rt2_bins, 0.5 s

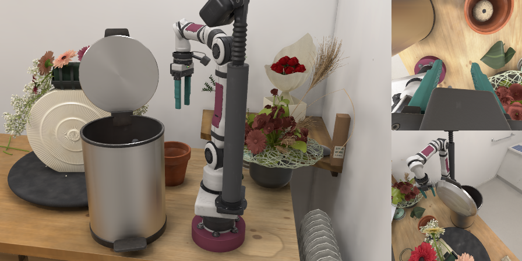R 155 -209 367, 0 5 -100, -34 -94 -4, 48. Camera -82 1025 772, 14 -92 -37, -99 -16 1

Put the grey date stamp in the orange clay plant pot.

0 141 189 186 131 136 125 102
